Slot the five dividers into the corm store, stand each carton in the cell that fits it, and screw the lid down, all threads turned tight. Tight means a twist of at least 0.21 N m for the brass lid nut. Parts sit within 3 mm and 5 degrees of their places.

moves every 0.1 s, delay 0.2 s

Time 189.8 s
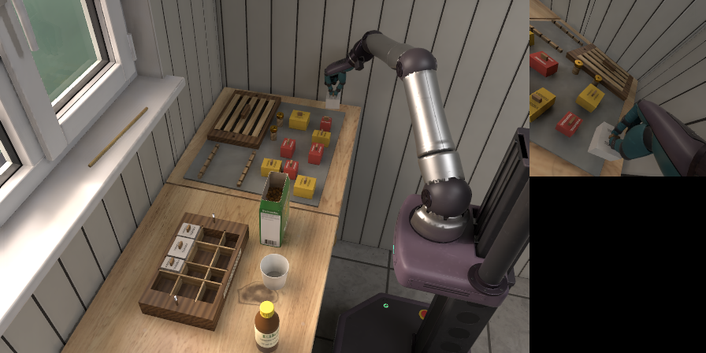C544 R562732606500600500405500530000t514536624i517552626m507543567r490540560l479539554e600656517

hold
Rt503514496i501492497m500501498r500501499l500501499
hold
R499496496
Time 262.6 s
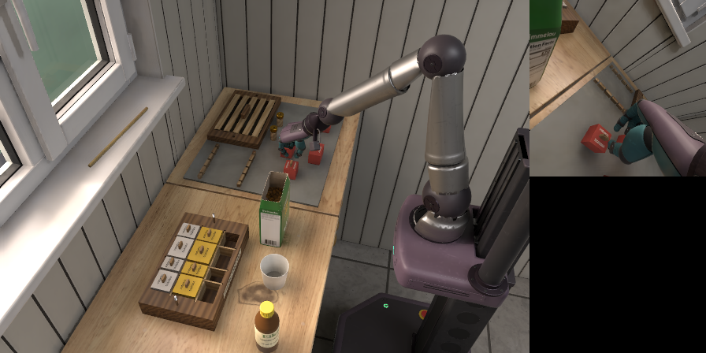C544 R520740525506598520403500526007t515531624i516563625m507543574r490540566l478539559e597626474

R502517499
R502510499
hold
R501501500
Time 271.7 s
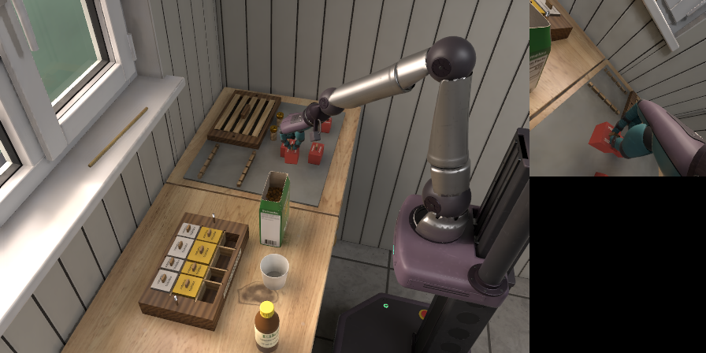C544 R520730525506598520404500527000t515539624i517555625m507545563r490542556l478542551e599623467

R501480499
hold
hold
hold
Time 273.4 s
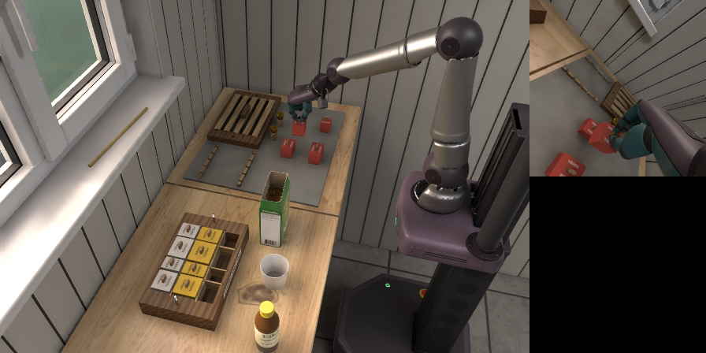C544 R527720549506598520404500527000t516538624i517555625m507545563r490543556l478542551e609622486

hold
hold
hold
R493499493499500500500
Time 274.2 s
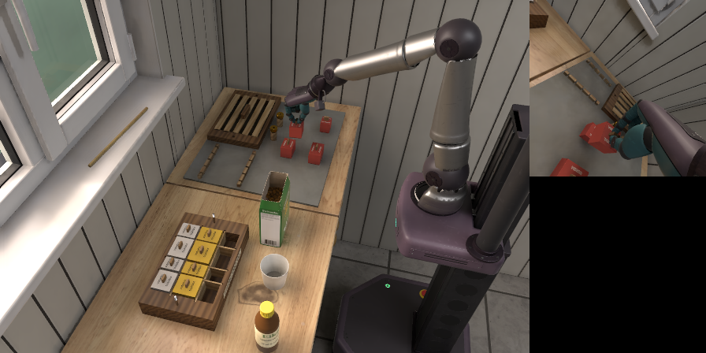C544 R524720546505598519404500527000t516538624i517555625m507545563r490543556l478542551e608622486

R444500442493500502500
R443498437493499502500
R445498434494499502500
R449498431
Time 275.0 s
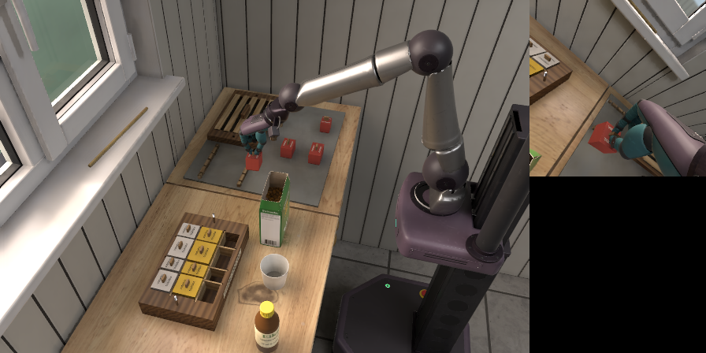C544 R489720505502600507404500527000t516538624i517555625m507545563r490543556l478542551e591625479

R480498414505500499500
R485499413507500499500
R488502414508500499500
R490511420508500499500
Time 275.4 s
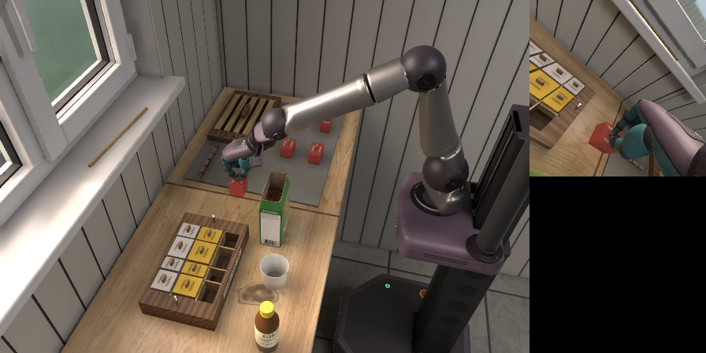C544 R479720478503599510404500526000t516538624i517555625m507545563r490543556l478542551e584628466

R492520431507500499500
R495527453
R498527473502499499500
R500519490
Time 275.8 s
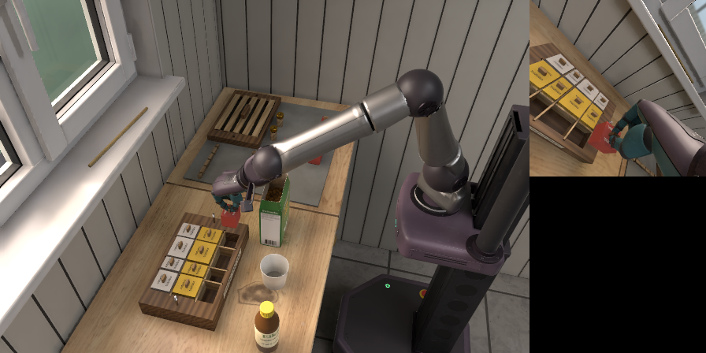C544 R475724452504598519404499526000t516538624i517555625m507545563r490543556l478542551e579632451

R501509497500500500500
hold
hold
hold
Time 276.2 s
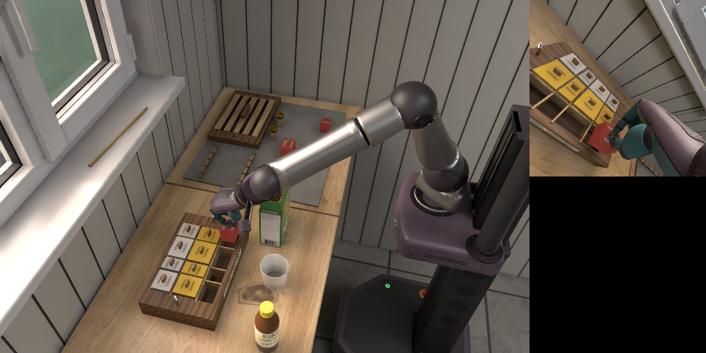C544 R474731447505598520403500526000t516538624i517555625m507545563r490543556l478542551e576636445

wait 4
R501501501500501501500
R500504501499501502500
R500508501499502502500
R500511501499502502500
R501513501
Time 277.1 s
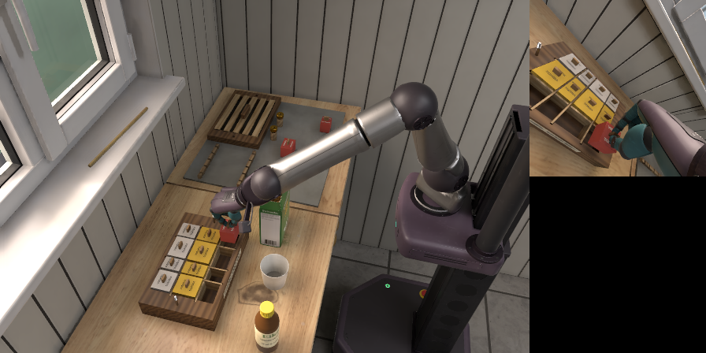C544 R474731447505598520404499527000t516538624i517555625m507545563r490543556l478542551e576637444

R501514501
hold
R501504501
hold
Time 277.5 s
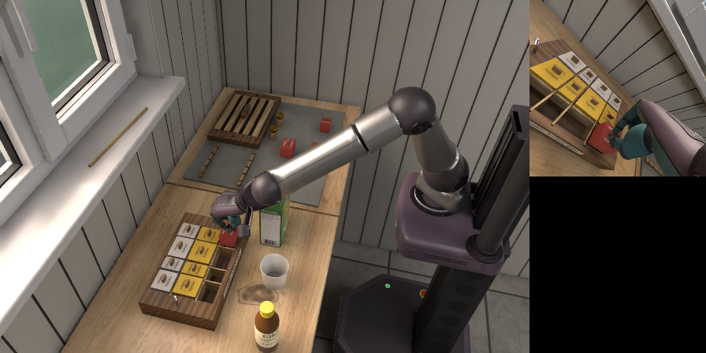C544 R474736447503598519404497529000t516538624i517555625m507545563r490543556l478542551e574638442

hold
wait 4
R501506500
R501513500
R501519500
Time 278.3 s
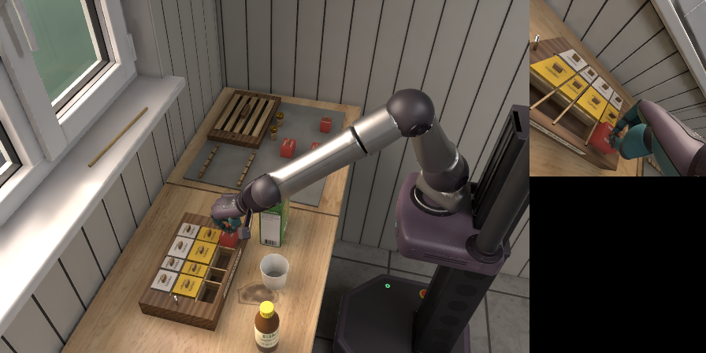C544 R474737447503598519404497529000t516538624i517555625m507545563r490543556l478542551e574639442

R501519500t501508498i501492497
R501513500t500503499i500497499
Rt500499500i500501500
Rt500497500i500503500
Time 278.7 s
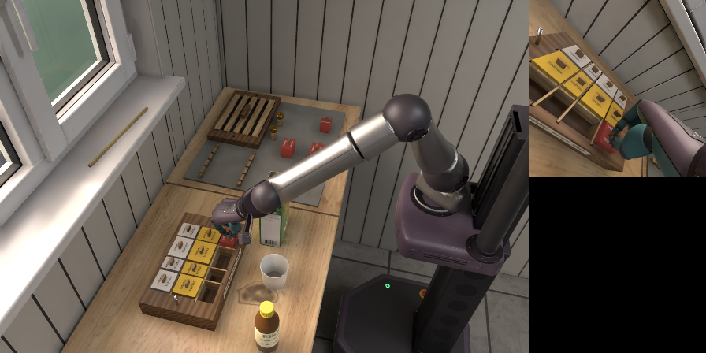C544 R473742447503598519404497529000t516538624i517555625m507545563r490543556l478542551e572641440

Rt501495500i500505500
Rt500487500i499513500m500500502r500499502l500498504
R501499500t500489500i499511500m500499507r500498506l500499503
Rt499490500i499507500m500499505r500499504l501498506
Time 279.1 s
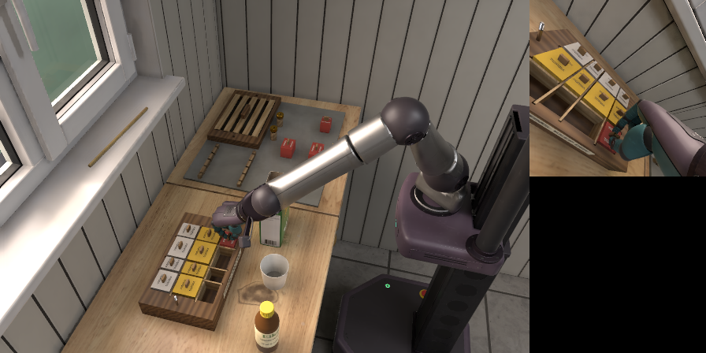C544 R474744447503598519404497529001t516536624i516557625m507545563r490543556l478542551e571642439

Rt499496500m500497505r500499503l501499502
Rt499500500m500499504r500500502l500500502
Rt500502500l500500502
Rr500500502
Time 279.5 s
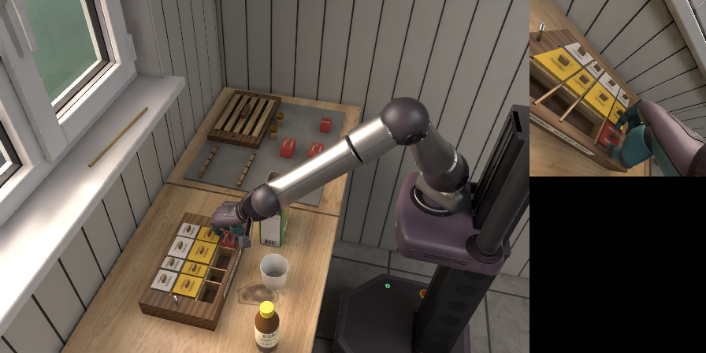C544 R474744447503598519404497529017t515524624i515568625m507543569r490541561l479540556e571642439

R501497501m499501502r500500502
R502489501r500500502l500500502
R503478503r500500502
R508462511
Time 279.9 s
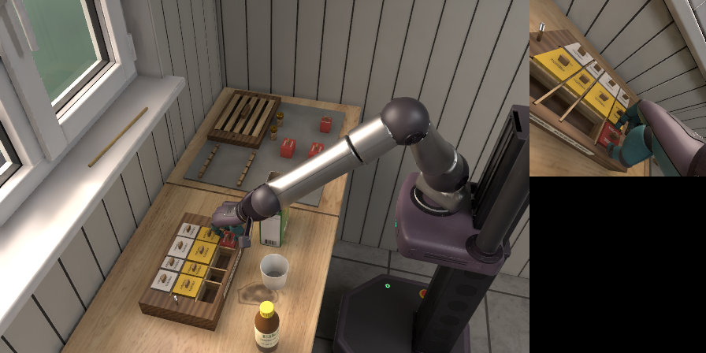C544 R474744447503598519404497529015t515526624i515568625m507543572r490541563l478540558e571642439

R515451524i500499500r500499502l501500501
R521447542498500500500t500504500i500495499r500499500l501500500
R526453558497500500500t500502501i500498500m500500501r500500501
R526467572494500501500t500503500i500496499m500501500r500500499
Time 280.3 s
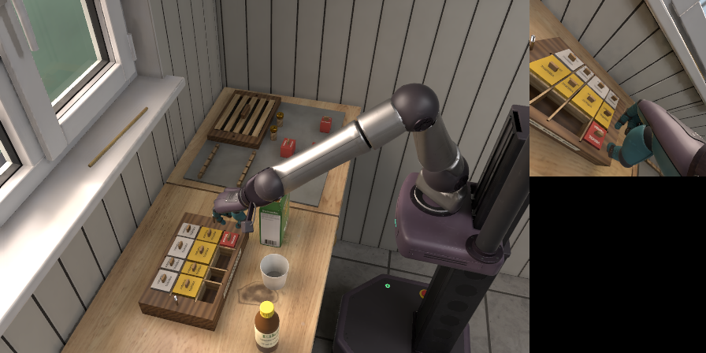C544 R476732451503598519404497529015t515526624i515568625m506543573r490540566l479540559e576636444

R526481579493500501500t500501500i500499500m500500501r500500501
R526492584492500501500t500504499i500496499m500501500r500500499
R527497584492499501500t500501500i500499500m500500501r500500501
R531499583492499501500t500503500i500498500m500500499r500500499
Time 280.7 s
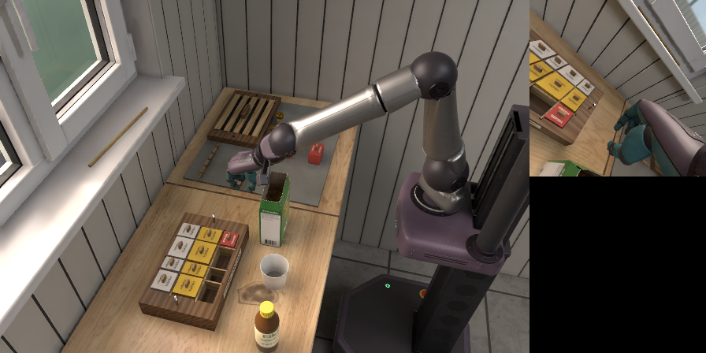C544 R485721474502599513404498529010t515529624i516564625m506543574r490540566l479540559e587627459

R536499580493500501500t500500501i500500501m500500501r500500501
R543500578494500501500t500503500i500498500m500500499r500500499
R548500575496500501500t500499500i499500500m500500501r500500501
R555499571497500501500
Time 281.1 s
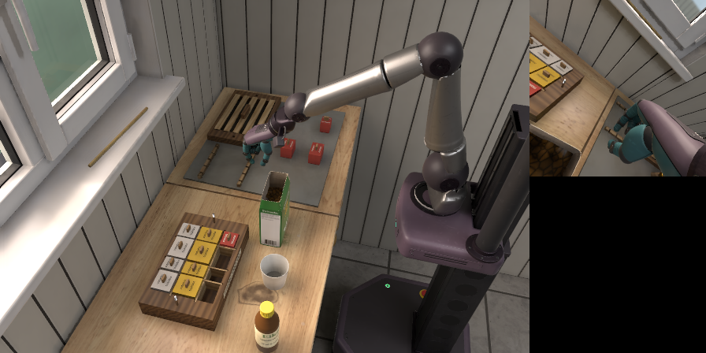C544 R495721501501600504404500528007t515531624i516563625m506543574r490540566l479540559e594624474

R560498565
R566497560499499500500i500501500
R569498556
R571501554
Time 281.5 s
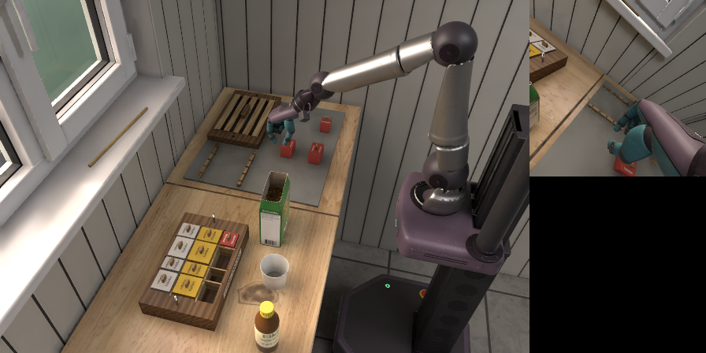C544 R513721524500600500404500528008t515530624i515563625m506543574r490540566l479540559e604622482

R568506550
R555524539
R538540527
R520547514
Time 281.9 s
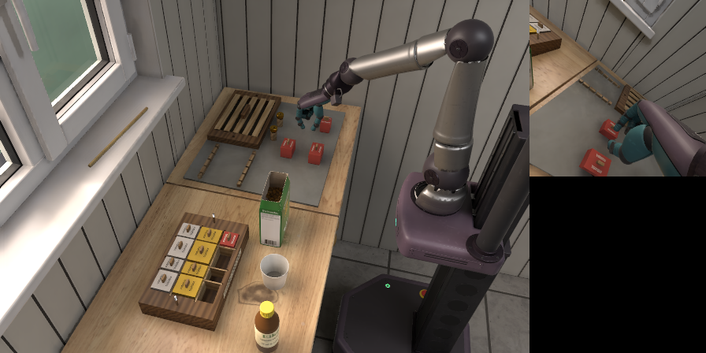C544 R536722541500600500404500528008t515530624i515563625m506543575r490540566l479540559e613621483

R508540506
R502524501
hold
hold
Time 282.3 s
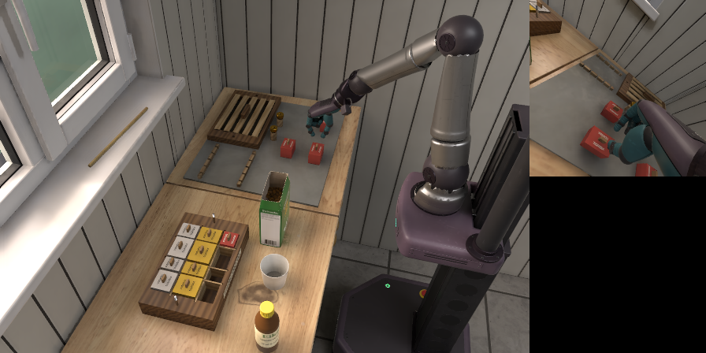C544 R543736546500600500404500527008t515530624i515563625m506543575r490540566l479540559e611623492

hold
hold
R501505499500501500500
R501510499500502500500
R501517499500503500500
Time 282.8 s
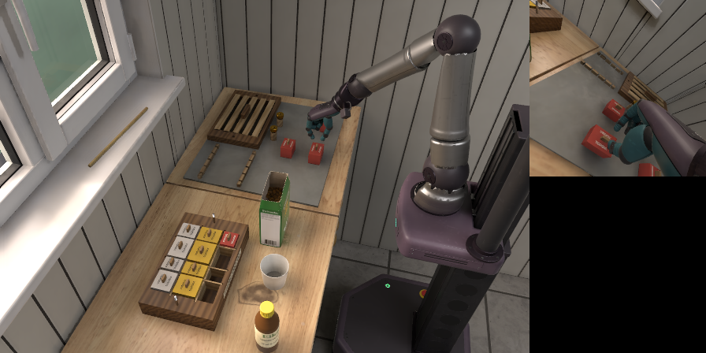C544 R543737546500600500404500527008t515530624i515563625m506543575r490540566l479540559e610623494

R500519499
R501519499
R501516500
R501511500
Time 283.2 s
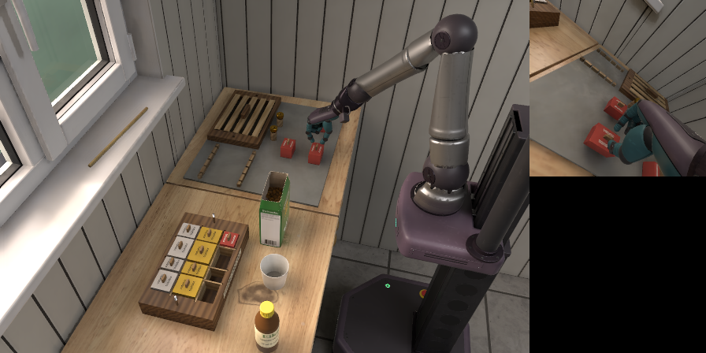C544 R543741546500600500404500530008t515530624i515563625m506543575r490540566l479540559e610624497

hold
hold
Rt500505500i500496500
hold
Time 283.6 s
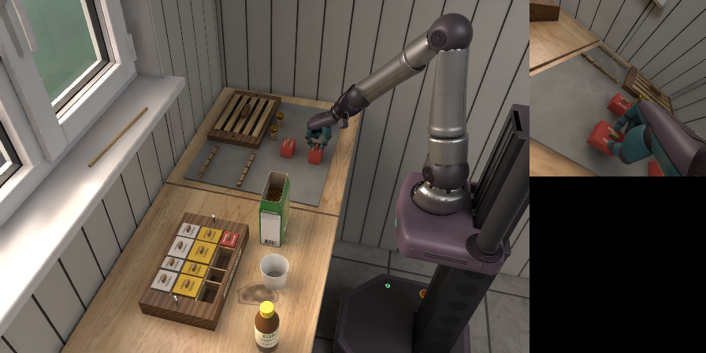C544 R543746546500600500405500530008t515530624i515563625m506543575r490540566l479540559e610626502

Ri500496500
Rt500504500i501496500
Rt500504500i501496500
Rt500504500i501496500
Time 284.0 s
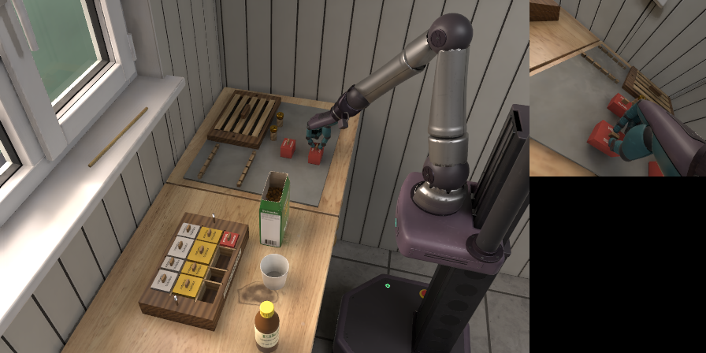C544 R543746546500600500405500530002t515535624i516560625m506543575r490540566l479540559e610626502

Rt500504500i500496500
Rt500501500i500499500
Rt500505498i500496498m500500499r500500499
Rt500509496i501492496m500500497r500500497l500500498
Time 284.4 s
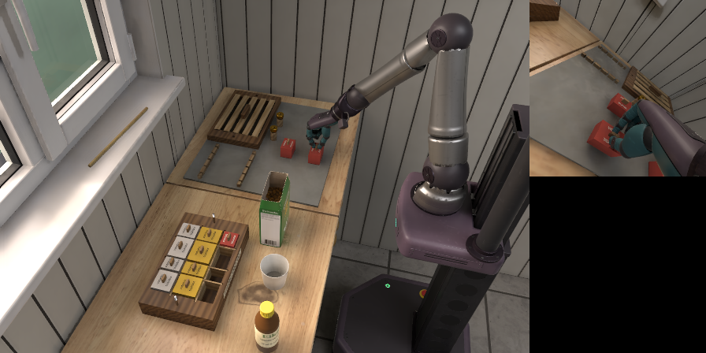C544 R543746546500600500405500530000t515538625i516556626m506543575r490540566l479540559e610626502

Rt501512496i502489496
R501498500t501510496m500500497r500500497l501500497
R501495500i502490497m500500497r500500497
R501488500m500500497l501500498
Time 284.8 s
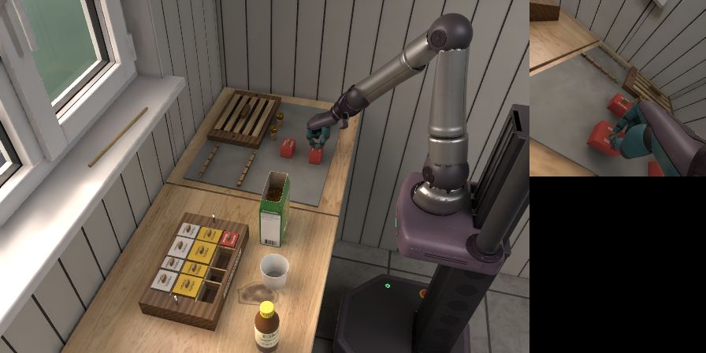C544 R543746546500600500405500530000t515539624i516555625m506544572r490540564l479540558e610626502

R501481499m500500497r500500497l500500498
R500470499
R500463499t502510497m500500497r500500497l500500498
R500464500
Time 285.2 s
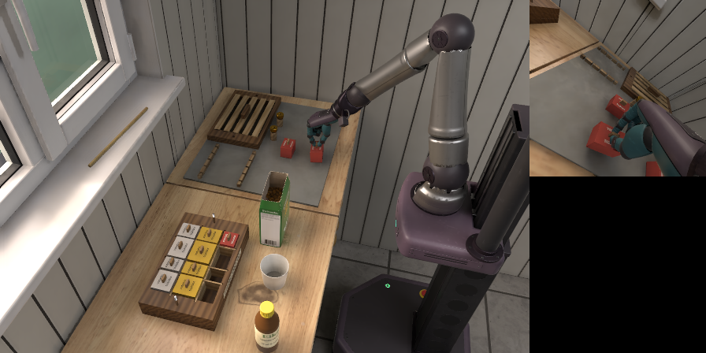C544 R543743546500600500405500530000t515539624i517555625m506544569r491540561l479540555e610625499

R501471500m500500497r499501497l500501498
R501482500
Rm500500497l500501498
hold
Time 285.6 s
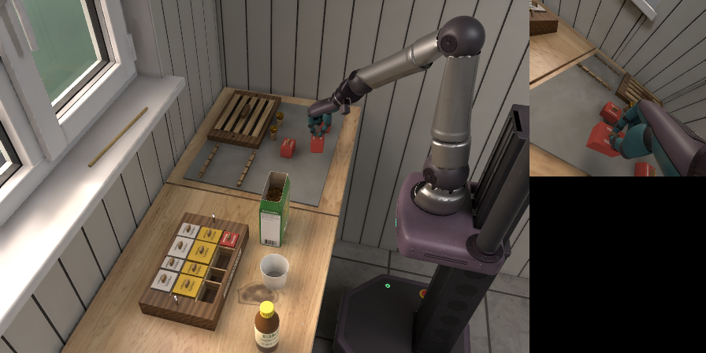C544 R543732546500600500405500530000t515539624i517555625m506544566r491540558l479540553e611622489

Rm500501498r500502499l500501499
hold
hold
R497493495
R491485489
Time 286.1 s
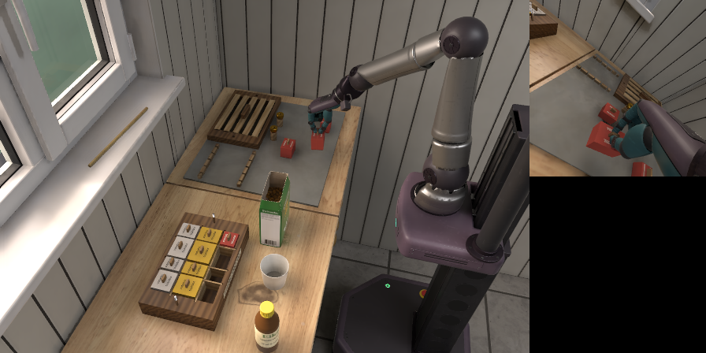C544 R543730546500600500405500530000t515539624i517555625m506545563r490542556l478542551e612622488

R478476479
R465472472
R449475466
R438482464
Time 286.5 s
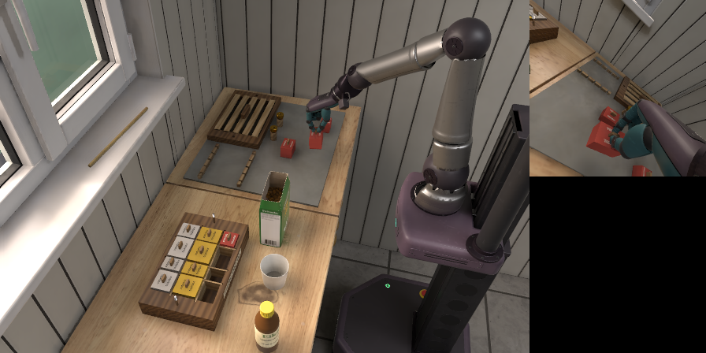C544 R540726543500600500405500530000t515539624i517555625m506545563r490542556l478542551e613621484

R430490463500499501500
R427496462
R429499459
R433500455
